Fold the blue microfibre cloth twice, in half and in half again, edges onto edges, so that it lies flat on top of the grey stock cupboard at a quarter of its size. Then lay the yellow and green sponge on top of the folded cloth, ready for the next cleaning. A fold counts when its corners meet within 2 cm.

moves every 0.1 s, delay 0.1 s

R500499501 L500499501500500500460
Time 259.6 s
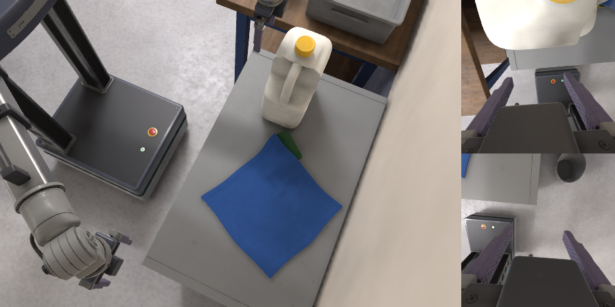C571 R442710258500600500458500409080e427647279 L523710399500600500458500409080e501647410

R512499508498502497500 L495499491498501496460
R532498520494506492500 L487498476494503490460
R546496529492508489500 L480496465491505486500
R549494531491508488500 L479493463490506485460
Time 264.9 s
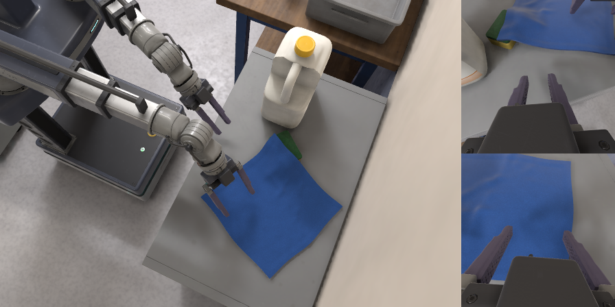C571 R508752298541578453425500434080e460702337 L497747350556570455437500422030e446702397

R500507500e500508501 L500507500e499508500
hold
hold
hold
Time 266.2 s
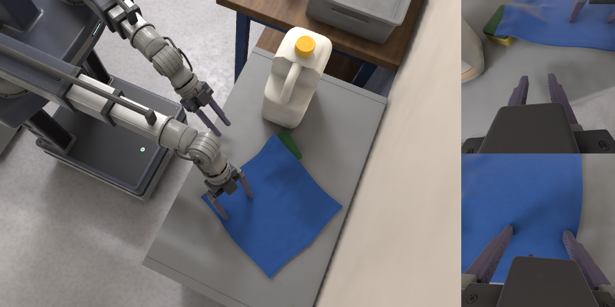C571 R507761297533587463425500434080e464706331 L497750350556569455437500422030e446706397

R495500490500496500500
R490500480500492500500
R488500473500490500500
R489499473500490500500
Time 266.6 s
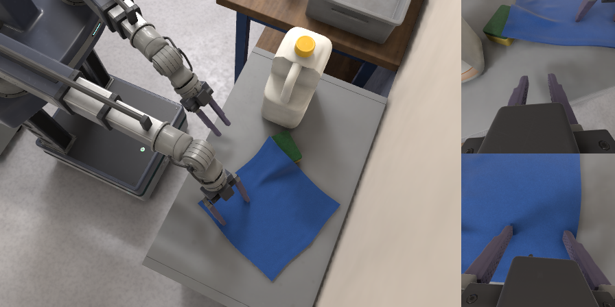C571 R505761293535587465430500429080e462706328 L497750350556569455437500422030e446706397

R490499473500489500500 L500499500
R491500472500489500500
R493500472500489500500
R494500472500490500500
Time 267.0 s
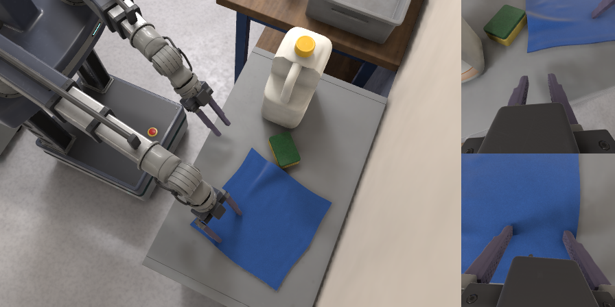C571 R501760282540587471442500419080e456706316 L497750350556569455437500422030e446706397

R495500472500490500500
R496500473500490500500
R497500476500491500500
R498499482499493500500
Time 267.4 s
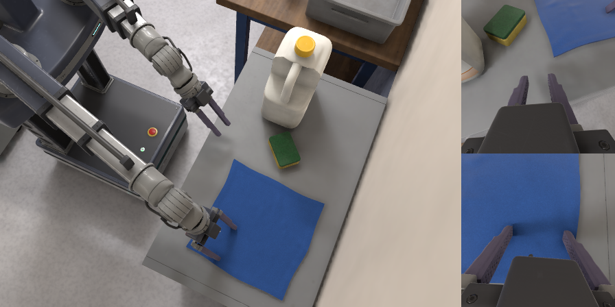C571 R499761272544587477454500411080e452706303 L497750350556569455437500422030e446706397

R499495489498496496500
R500490495496499492500
R500486499495500490500
R500485501496500491500
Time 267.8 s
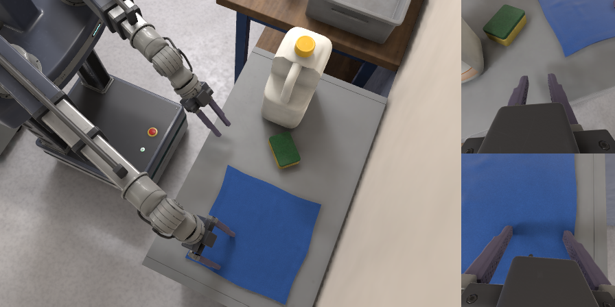C571 R498758268551583476458500409080e449706299 L497750350556569455437500422030e446706397

R500490501497500494500
R500495500
R500498500
hold
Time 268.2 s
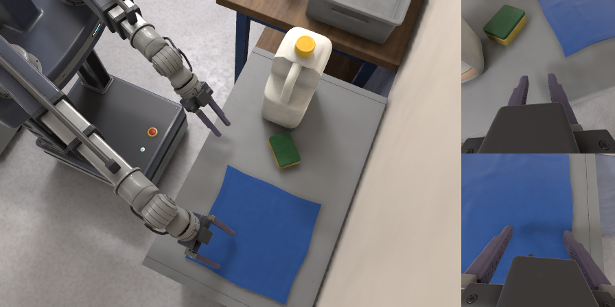C571 R499755268557578474458500409080e445706301 L497750350556569455437500422030e446706397

R501499499500500500460 L502499497
R511499493500500500460 L514499479
R522499485500500500460 L527499458
R529499480500500500460 L536499446500499500500
R529499479500499500462 L538499447
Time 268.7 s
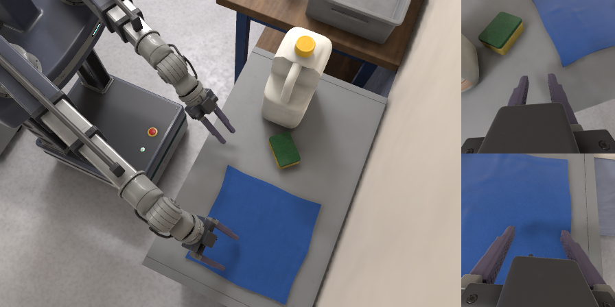C571 R503755265557578474458500409068e449706298 L503750342556569455437500422030e451706389

R529498480 L540499451500499500500
R528498480 L543498454500498500500
R529499480 L547498457
R529498480 L550499459500498500500
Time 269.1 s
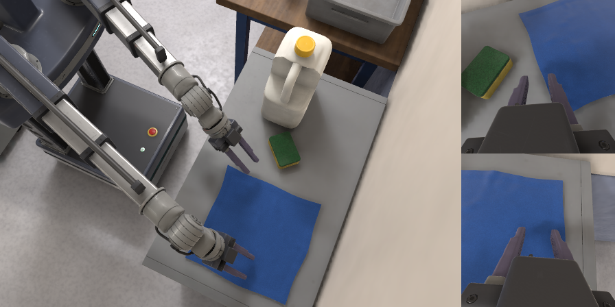C571 R515755256557578474459500409040e460706289 L519750321557570456439500421030e467706367

R528498481 L553500465500496501500
R528498481 L555502468501493502500
R528498481 L555506471502490505500
R528498481 L553509473503487506500
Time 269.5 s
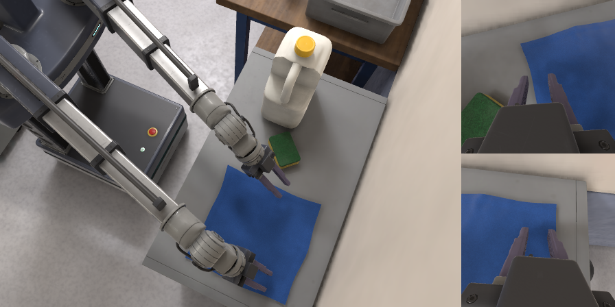C571 R526755247557578474459500409030e472706280 L541751305558571460443500417030e488706349

R523498484 L545509478504488506500
R517498488 L534507484503490505500
R509497494 L519503492502494503500
hold
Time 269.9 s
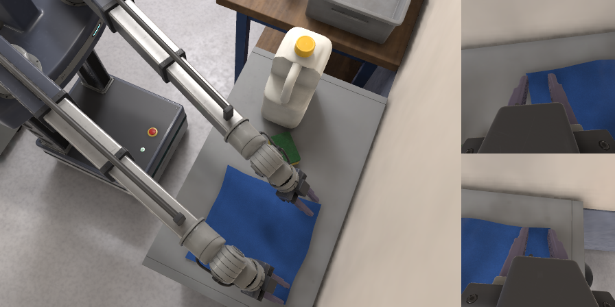C571 R536756240557578474459500409030e482706273 L560755295557577473457500410030e507706331

hold
hold
R499498501500499500500
hold
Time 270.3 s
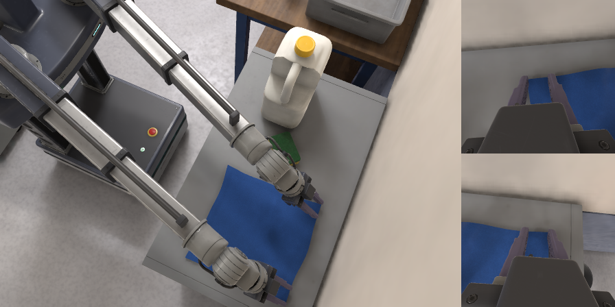C571 R537755240557578474459500409030e483706273 L561755294557578475459500409030e509706329

R499500500501500501500 L499500501500500502500
R500504501502500504500 L500505501502500505500
R500508501503500507500 L501508501503500507500
R501509501503500508500 L501509501503500507500
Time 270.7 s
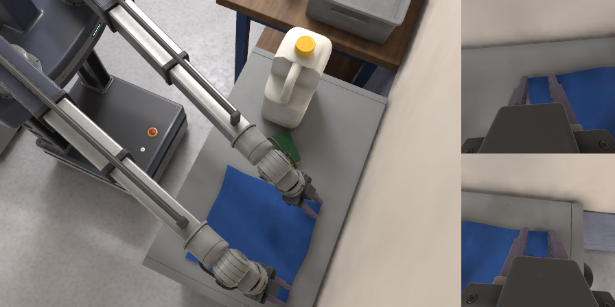C571 R537756240555580476460500409030e484706271 L561756294555580476459500409030e510706329

R500508501503500507500 L500507501503500507500
R500505501502500506500 L500505501502500506500
R499503501501500504500 L499503501502500504500
hold
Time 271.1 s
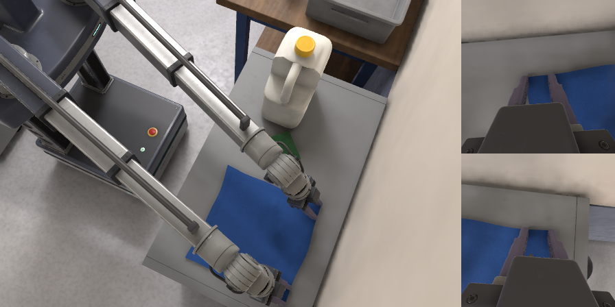C571 R537760240547586479460500409030e489706269 L562760294547586479459500409030e515706326

hold
hold
R500499502500500500490 L499499500500500500490
R500499503500500500490 L499500499500500500490
R501500503501500500490 L498500498500500500490
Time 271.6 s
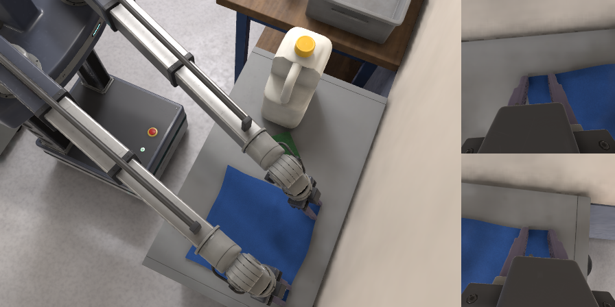C571 R537760240546586479460500409030e490706269 L561760294546586480459500409030e516706325

R501500503 L498500497
R501499503500500500490
R501499503500500500490 L499500497
R501499502500500501494
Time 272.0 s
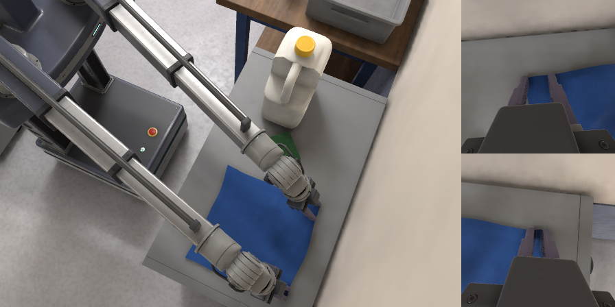C571 R538760241546586480460500409010e490706270 L561760294546586480459500409030e515706325

R500498501500500500495 L499498500500500499490
R497491503497500494500 L497491503497500494490
R492483504494500488500 L492483505495500488492
R486475507493500484500 L486476507493500484495
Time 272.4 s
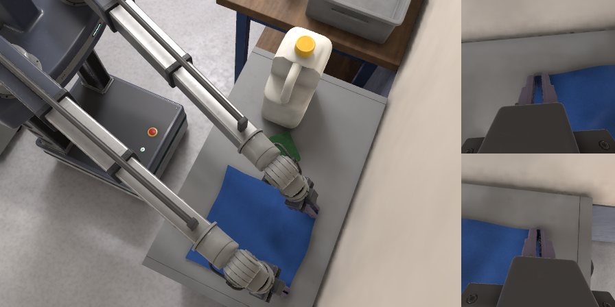C571 R537759242550584478460500409004e488706271 L560759293550583477459500409007e513706325

R482472508493500483500 L481472509493500483500
R477470510492500483500 L478470511492500483500
R473469513492500483500 L473469513492500483500
R467469516493500484500 L466469516493500484500
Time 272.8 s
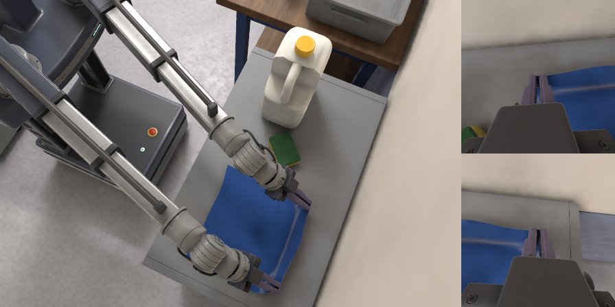C571 R529749245568567470460500408004e471706279 L552748297568567470459500409004e496706334

R462470517494500485500 L461471518494500485500
R459474519494500488500 L459474519495500488500
R459478519495500490500 L459478520495500490500
R465486516497500494500 L465486517497500494500
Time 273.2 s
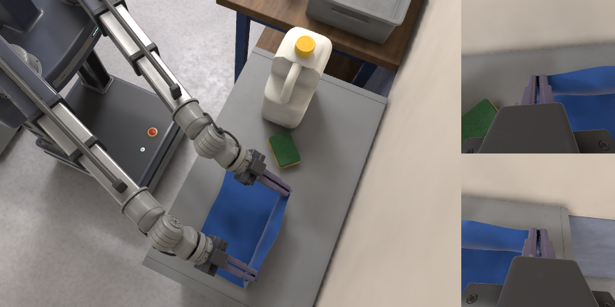C571 R514738252579550465460500408004e449706290 L536738304579550465459500409004e475706345

R474492512499500497500 L474492513499499497500
R483497509 L482497508
R487498506 L487499506500500500500
R491499504 L492499505
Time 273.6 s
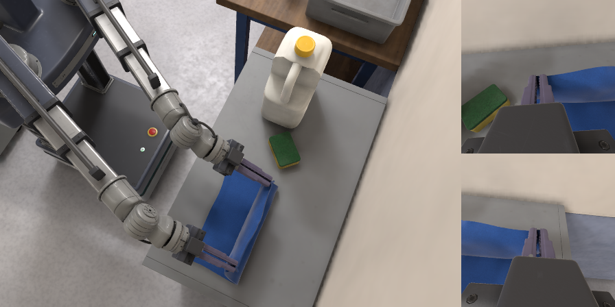C571 R504735257581546464460500409004e436706297 L526735308581546464460500409004e462706351

R494499503 L495499504
L497499502
hold
hold
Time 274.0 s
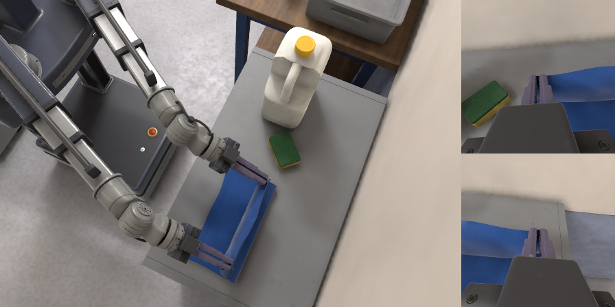C571 R502735258581546464460500409004e434706298 L524735309581546464459500409004e460706353

hold
hold
hold
R500498502
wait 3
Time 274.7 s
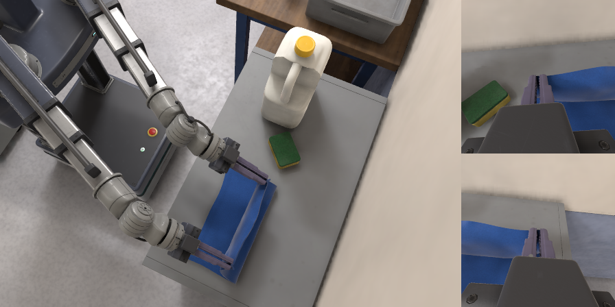C571 R502735258581546464460500409004e434706298 L524735309581546464459500409004e460706353

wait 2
R493509504502500505500 L491509505502500505500
R485520508504500510500 L483520509504500510500
R480526510506500514500 L478526511506500514500
R480526510506500514500 L478527510507500514500
R481526509506500514500 L478526510507500514500
